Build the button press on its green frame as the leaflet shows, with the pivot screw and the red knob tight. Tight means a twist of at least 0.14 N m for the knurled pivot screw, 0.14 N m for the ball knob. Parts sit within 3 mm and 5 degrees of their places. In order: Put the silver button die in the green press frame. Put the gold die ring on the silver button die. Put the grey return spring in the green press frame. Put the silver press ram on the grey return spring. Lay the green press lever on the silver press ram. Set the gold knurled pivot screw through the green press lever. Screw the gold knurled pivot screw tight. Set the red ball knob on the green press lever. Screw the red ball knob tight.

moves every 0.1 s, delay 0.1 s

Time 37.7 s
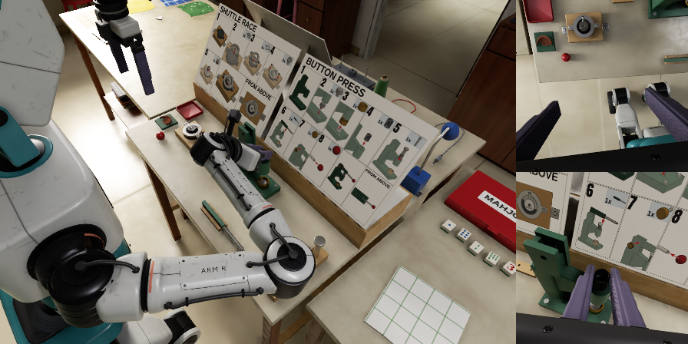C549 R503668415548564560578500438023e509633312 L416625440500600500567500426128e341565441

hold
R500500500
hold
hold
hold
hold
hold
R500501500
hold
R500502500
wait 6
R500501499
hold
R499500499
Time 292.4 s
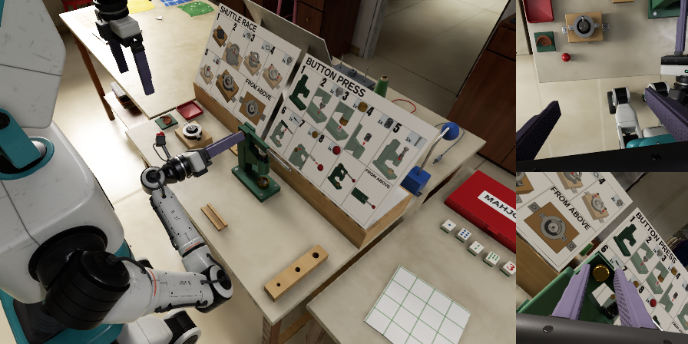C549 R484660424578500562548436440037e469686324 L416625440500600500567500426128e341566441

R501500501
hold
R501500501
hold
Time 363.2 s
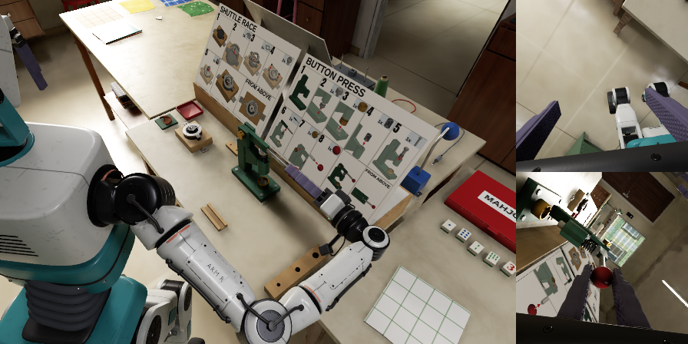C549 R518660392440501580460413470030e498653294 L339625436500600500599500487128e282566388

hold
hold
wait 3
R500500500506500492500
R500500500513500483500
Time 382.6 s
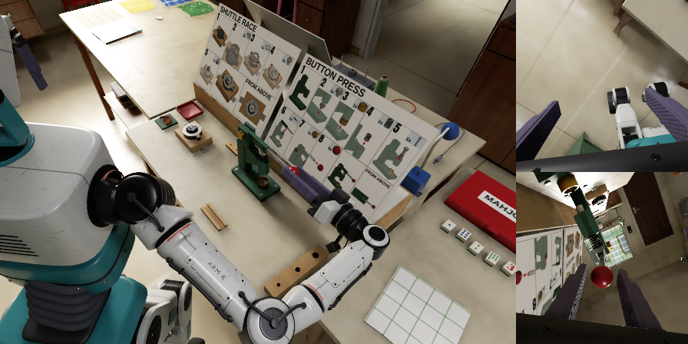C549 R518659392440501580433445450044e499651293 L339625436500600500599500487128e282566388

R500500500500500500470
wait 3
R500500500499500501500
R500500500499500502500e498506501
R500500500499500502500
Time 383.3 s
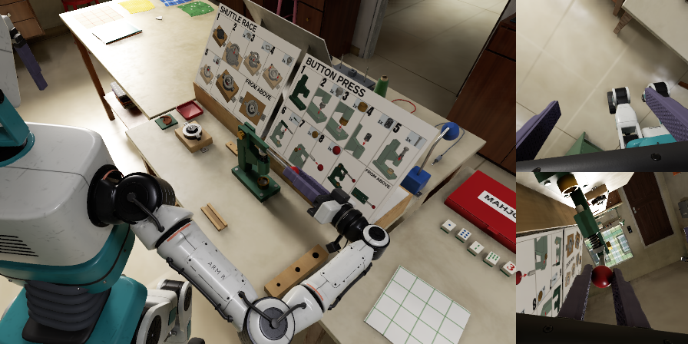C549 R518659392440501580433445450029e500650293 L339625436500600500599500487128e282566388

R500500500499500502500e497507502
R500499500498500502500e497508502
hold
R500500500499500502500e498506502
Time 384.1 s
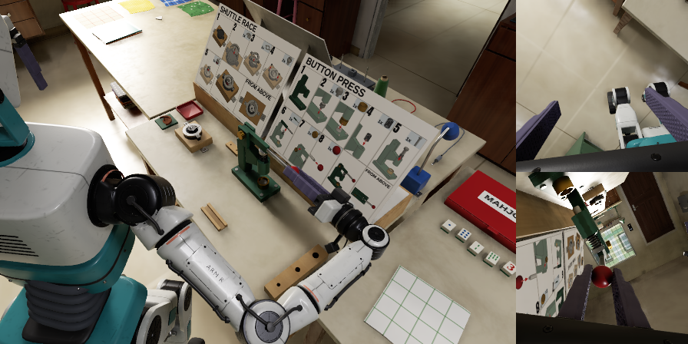C549 R518659392440501580436440452029e498656295 L339625436500600500599500487128e282566388

R500500500500500500500
R500500500501500499500
hold
hold
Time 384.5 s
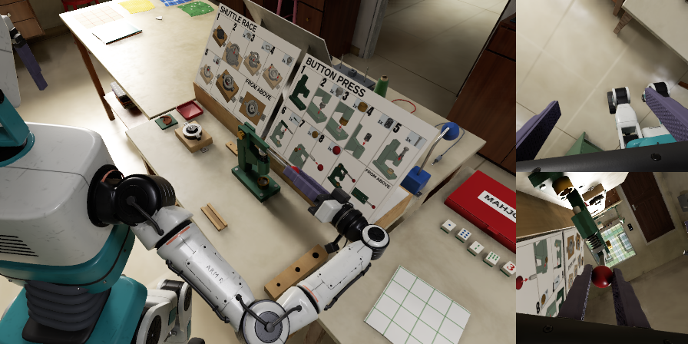C549 R518659392440501580436440452029e498656295 L339625436500600500599500487128e282566388

hold
R500500500500500500540
R500500500500500500540
R500500500500500500540
R500500500500500500540
R500500500500500500540
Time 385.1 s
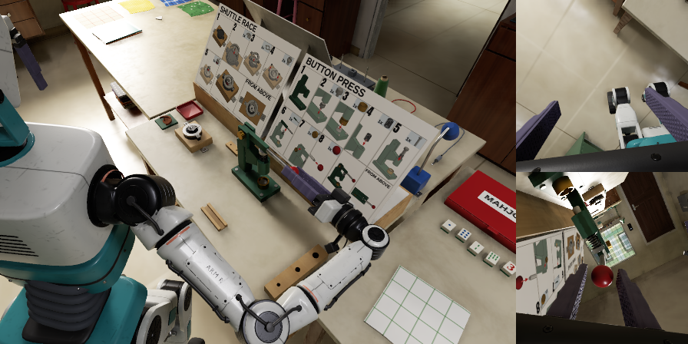C549 R518659392440501580436440452055e498656295 L339625436500600500599500487128e282566388

R500500500500500500540
R500500500500500500540
R500500500500500500540
R500500500500500500540
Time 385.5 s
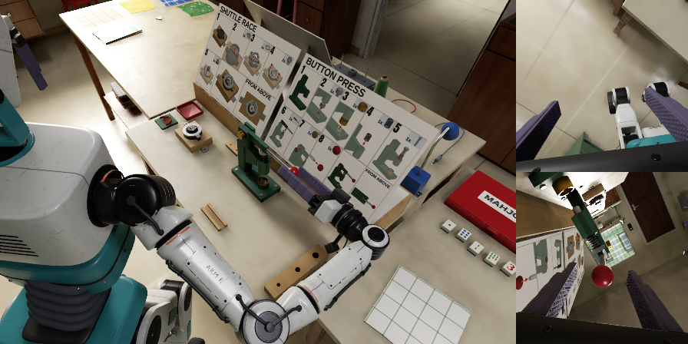C549 R518659392440501580436440452086e498656295 L339625436500600500599500487128e282566388

R500500500500500500520
hold
hold
hold
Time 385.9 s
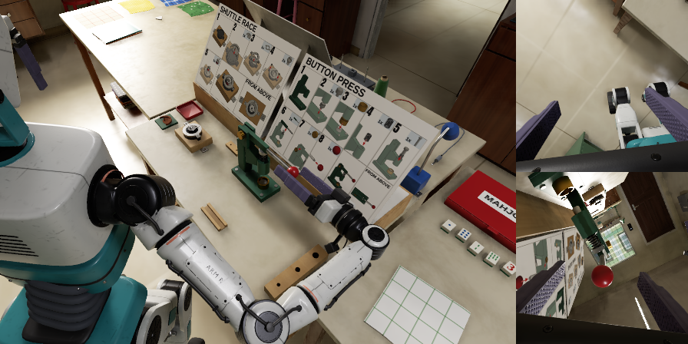C549 R518659392440501580436440452113e498656295 L339625436500600500599500487128e282566388

hold
hold
hold
R503500496
R507500492
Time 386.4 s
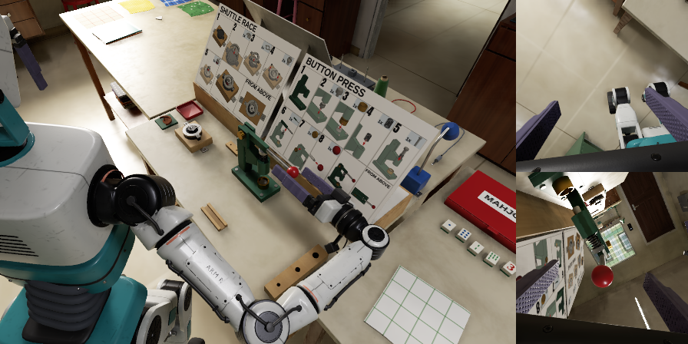C549 R518659392440501580436440452128e498656295 L339625436500600500599500487128e282566388

R510500488
R512500484
R512499481
R510496479
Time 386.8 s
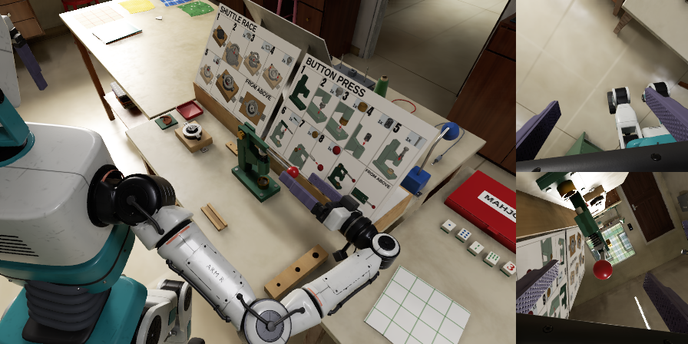C549 R523659386440501580436440452128e499655295 L339625436500600500599500487128e282566388

R506492478
R503489477
R500487478
R498486481
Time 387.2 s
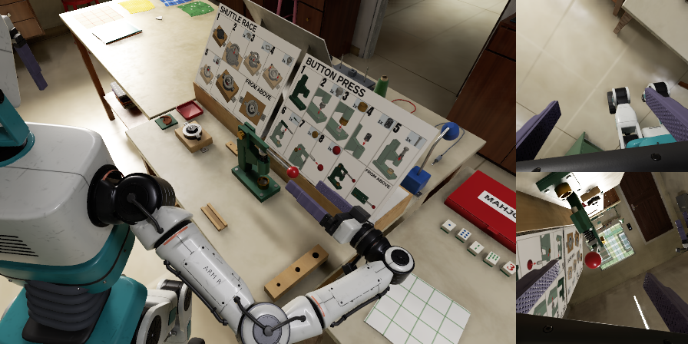C549 R525656376440501580436440453128e498652293 L339625436500600500599500487128e282566388

R496487485
R497490489
R498495494
hold
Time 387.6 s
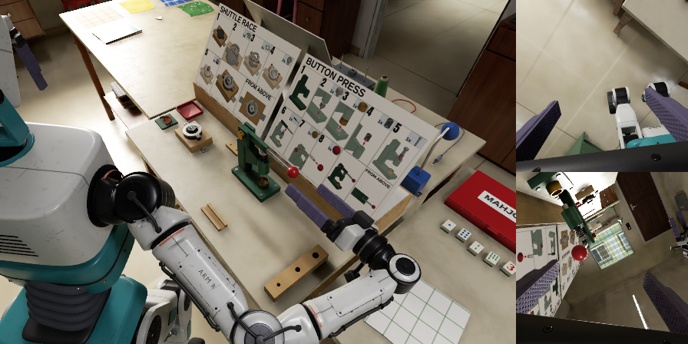C549 R524651370440501580436440453128e495650289 L339625436500600500599500487128e282566388

hold
hold
hold
hold
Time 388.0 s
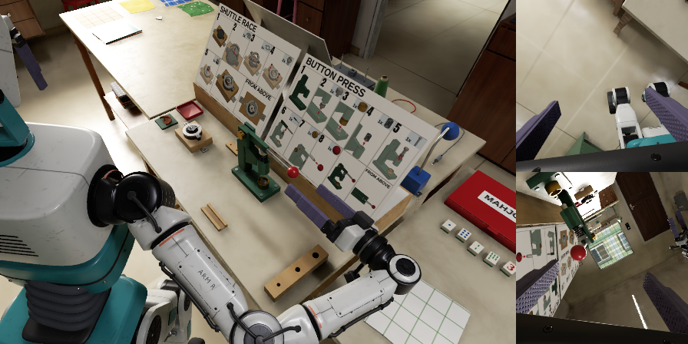C549 R524650370440501580436440452128e495650288 L339625436500600500599500487128e282566388

hold
hold
hold
hold
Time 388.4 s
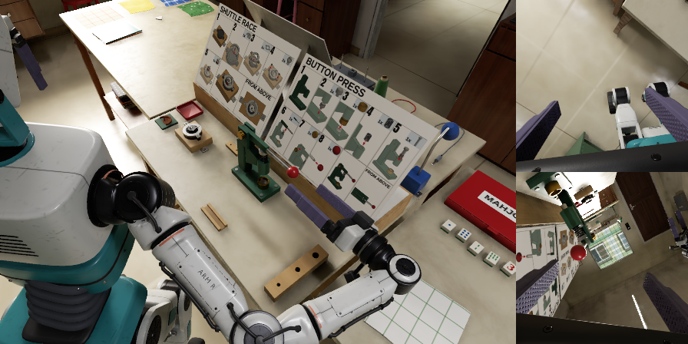C549 R524651370440501580436440452128e495650288 L339625436500600500599500487128e282566388

done
